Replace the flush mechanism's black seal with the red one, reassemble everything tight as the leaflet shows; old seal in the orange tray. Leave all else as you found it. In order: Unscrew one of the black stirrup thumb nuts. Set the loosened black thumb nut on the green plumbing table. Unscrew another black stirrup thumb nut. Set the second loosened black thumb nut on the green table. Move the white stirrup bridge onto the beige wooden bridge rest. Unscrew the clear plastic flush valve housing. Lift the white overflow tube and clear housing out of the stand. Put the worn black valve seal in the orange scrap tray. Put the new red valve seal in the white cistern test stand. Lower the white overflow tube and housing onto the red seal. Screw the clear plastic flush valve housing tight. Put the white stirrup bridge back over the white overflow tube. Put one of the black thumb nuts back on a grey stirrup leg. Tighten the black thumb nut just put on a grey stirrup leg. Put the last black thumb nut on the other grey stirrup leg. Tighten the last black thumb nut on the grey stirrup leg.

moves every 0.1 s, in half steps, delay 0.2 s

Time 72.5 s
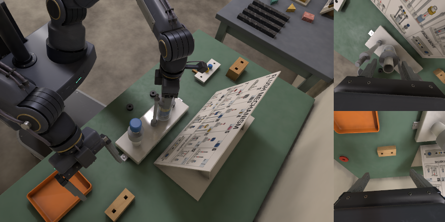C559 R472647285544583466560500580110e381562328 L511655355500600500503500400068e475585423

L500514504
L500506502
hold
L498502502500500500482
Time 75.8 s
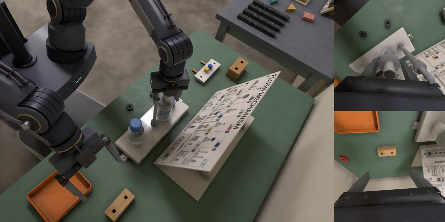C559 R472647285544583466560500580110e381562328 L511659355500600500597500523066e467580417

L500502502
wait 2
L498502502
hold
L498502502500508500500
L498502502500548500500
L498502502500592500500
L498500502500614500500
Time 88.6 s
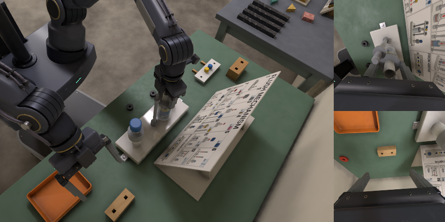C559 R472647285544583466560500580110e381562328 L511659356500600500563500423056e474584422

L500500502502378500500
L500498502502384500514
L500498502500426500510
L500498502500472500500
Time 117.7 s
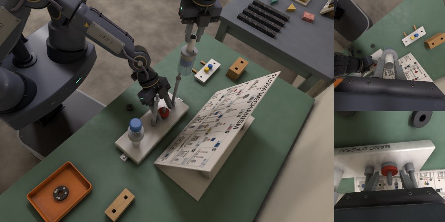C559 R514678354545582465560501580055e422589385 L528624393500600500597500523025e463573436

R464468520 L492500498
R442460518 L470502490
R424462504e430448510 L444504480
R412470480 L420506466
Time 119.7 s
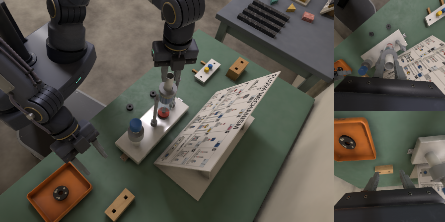C559 R463664298544583466561500579055e390561346 L511630355500600500597500523025e463576417

L498502502
hold
hold
hold
R500504502 L498502504
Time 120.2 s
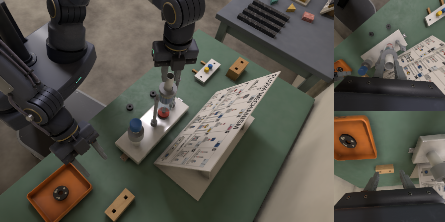C559 R463664298544583466561500579055e390561345 L511630355500600500597500523025e463576417

hold
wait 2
L498510502
L498524502500498498500
L498538502
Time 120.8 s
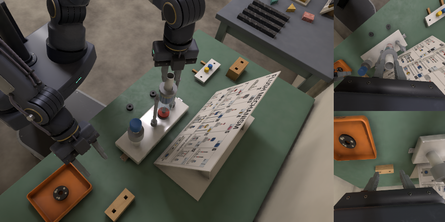C559 R463665298544583466561500579055e391561346 L511630356500600500597500523025e463576417

L498544502e510506506
L498542502
L498538502
L498534500
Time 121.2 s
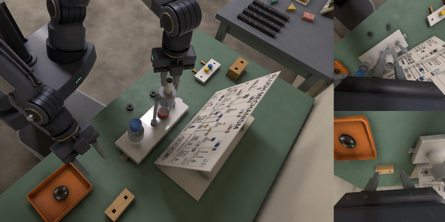C559 R463665298544583466561500579055e391561346 L511637355501600500597499524025e464577418

L498534502
L498534502
L498532502
L498530502
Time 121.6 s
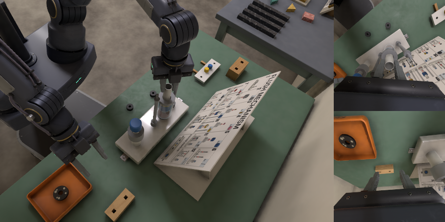C559 R463665298544583466561500579055e391561346 L511644356501600500597499524025e465578419

L498528502500500500540
L498518502500500500540
L498506502500500500540
L498502502500500500540
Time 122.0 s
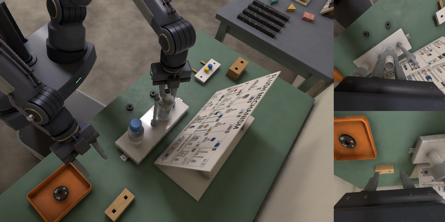C559 R463665298544583466561500579055e391561346 L511650356501600500597499524025e466579419

L498502502500500500529
hold
hold
hold
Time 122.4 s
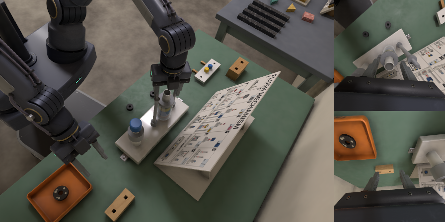C559 R463665298544583466561500579055e391561346 L511651356500600500597500524068e466579419

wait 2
L500516500
L500532498
L500540498
L500532498
L500520498
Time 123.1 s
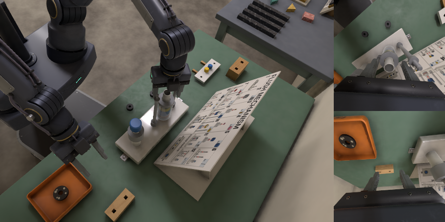C559 R463665298544583466561500579055e391561346 L511654355500600500597500524068e467580418

hold
hold
L498500502500500500483
hold
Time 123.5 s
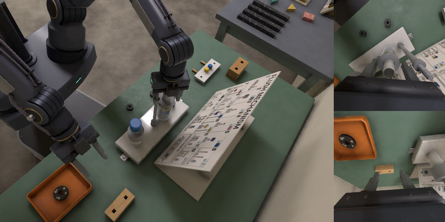C559 R463665298544583466561500579055e391561346 L512659355500600500597500524068e468581417

hold
hold
hold
hold
hold
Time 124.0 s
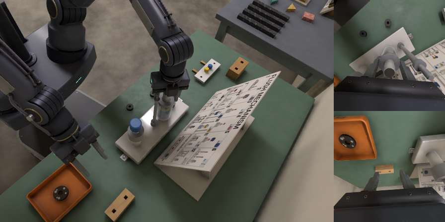C559 R463665298544583466561500579055e391561346 L511658355500600500597500524057e468581417

L500500500500500500493
L500500500500500500504
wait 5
L500502500498550500500
L500502502498600500500
L500502500498622500500
L500504500500622500500
L500504500500626500500
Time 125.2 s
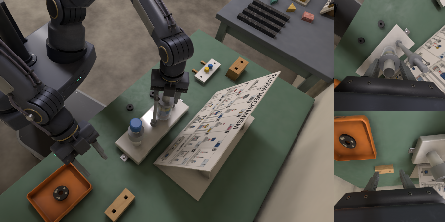C559 R463665298544583466561500579055e391561345 L511659355500600500599500490057e470582419

L500504500500624500500
L500504500500624500500
L502504500500618500515
L502504500500574500509
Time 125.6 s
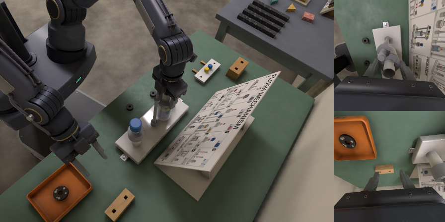C559 R463665298544583466561500579055e391561345 L511659355500600500556500417057e473584421

R500502500 L502502500500530500500
hold
hold
hold
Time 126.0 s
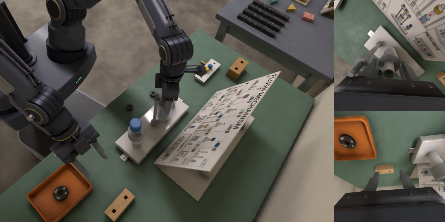C559 R463665298544583466561500579055e391561345 L512659356500600500503500400072e476587423

hold
hold
L498502500500452500500
L498502500500404500500
L498500500500382500500
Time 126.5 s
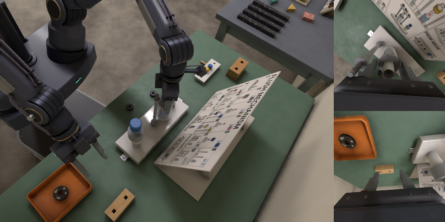C559 R463665298544583466561500579055e391561346 L512659356500600500503500400066e476587423

L498500502500380498500
L498500502500378498500
L498502502500382500500
L498502500500382500500
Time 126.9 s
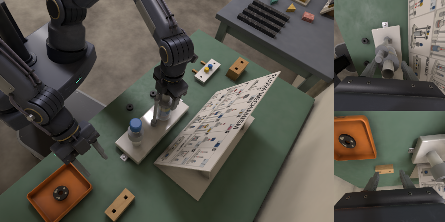C559 R463665298544583466561500579055e391561346 L511659355500600500572500431066e472584420

L498502500500386500485
L498500500500426500500
L498500502500466500500
hold
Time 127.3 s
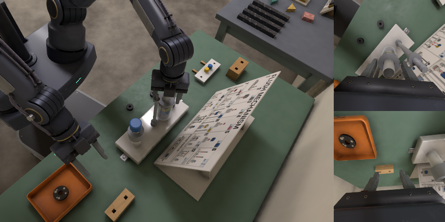C559 R463665298544583466561500579055e391561346 L511659355500600500600500508066e469581417

hold
hold
L500502502500500498494
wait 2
L500502500500548500500
L500502500500598500500
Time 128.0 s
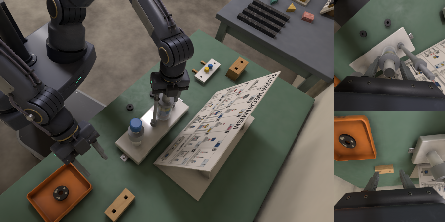C559 R463665298544583466561500579055e391561346 L511659355500600500597500523056e468581417

L500502500498622500500
L500502500498622500500
L500502500498626500500
L500502500500624500500
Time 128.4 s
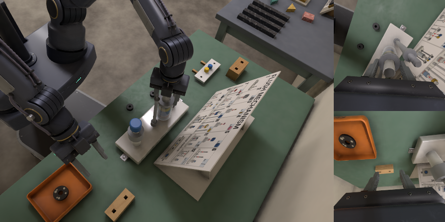C559 R463665298544583466561500579055e391561346 L511659355500600500598500480056e470582419

L502502500498626500500
L502502500498614500514
L502502500498576498510
L502502498498532498500
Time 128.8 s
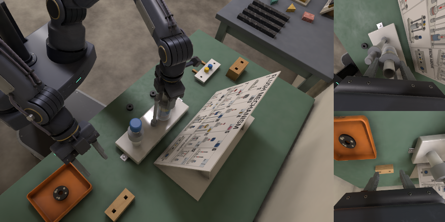C559 R463664298544583466561500579055e391561345 L511659356499600500536500407056e474585422

hold
hold
hold
hold
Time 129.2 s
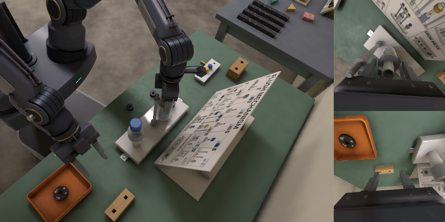C559 R463665298544583466561500579055e391561345 L511659355499600500503500400070e476586423

hold
L498500502500452500500
L498500502500404500500
L498500502500380500500e484486488
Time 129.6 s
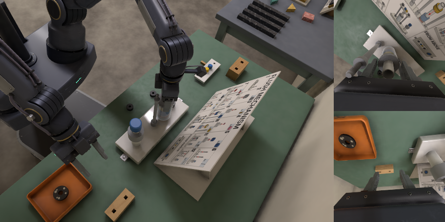C559 R463665298544583466561500579055e391561346 L511659355500600500503500400066e476586423

L498502500500380500500
L498502500500378500500
L498502500500378500500
L498502502500378500500
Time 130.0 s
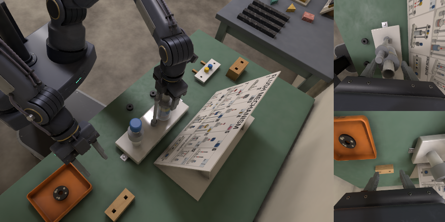C559 R463665298544583466561500579055e391561346 L511659355500600499571500429066e473584421

L498502502500388500485
L498500502500424500500
L498500502500466500500
L498502502500490500500
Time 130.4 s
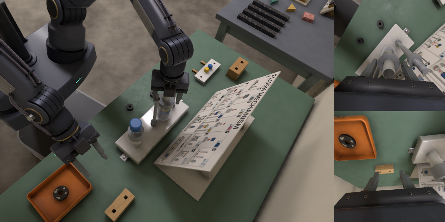C559 R463665298544583466561500579055e391561346 L512659355500600500600500508066e469581418

hold
hold
hold
L500502502500500500494
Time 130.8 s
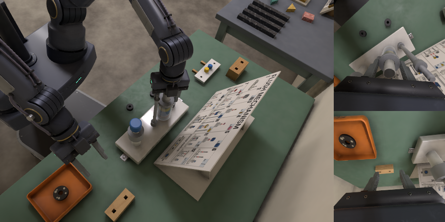C559 R463665298544583466561500579055e391561346 L511659355500600500597500523057e468581417

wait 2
L500502502500550500500
L500502502500598500500
L500502502500620500500
L500502502500624500500
L500502502500626500500
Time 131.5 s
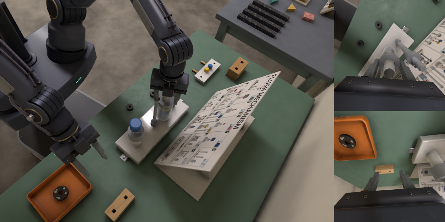C559 R463665298544583466561500579055e391561345 L511659355500600500598500480057e470582418

L500502502500626500500
L500502502500622500500
L500502502500614500514
L502502502500576500510
